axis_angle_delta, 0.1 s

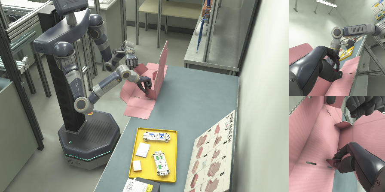R 560 -121 892, 45 -12 -88, 28 96 1, 0, tips 12 40 123, 23 51 125, 7 51 122, -10 43 56, -22 42 51. L 427 -54 968, 32 -63 -70, -32 63 -71, 38, tips 13 -22 124, 24 -75 126, 6 -75 125, -10 -40 66, -21 -39 59. Base. Camera 930 -1376 1954, -23 73 -64, 95 30 0

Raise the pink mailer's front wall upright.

right position: 0.1 -0.2 -1.9; rotation: -0.27 0.96 0.07 2.1; thumb: 1.0 4.1 -2.5; index: -0.4 -2.0 -1.1; middle: -0.3 -1.7 -0.9; ring: 0.0 0.0 0.0; little: 0.0 0.0 0.0
left position: 1.0 3.3 1.2; rotation: 0.68 0.43 -0.60 8.4; gripper: 3.8; thumb: 0.1 0.2 0.0; ring: 0.0 0.0 0.0; little: 0.0 0.0 0.0
base: 0.0 0.0 0.0
